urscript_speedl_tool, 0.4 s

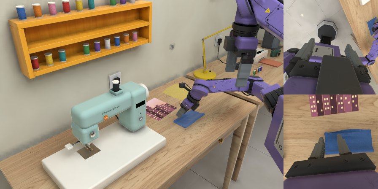R 213 731 1107, -33 89 32, 63 -5 78, 38. L 280 311 674, 0 100 0, 2 0 100, 94. Camera 1556, 0 49 87, 100 0 0

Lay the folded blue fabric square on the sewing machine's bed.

speedl(in_tool([-0.002, -0.005, 0.000, 0.00, 0.04, 0.09]), a=5) # right
rq_move(151) # right
speedl(in_tool([0.000, 0.000, 0.000, 0.00, 0.00, 0.00]), a=5) # left
rq_move(0) # left
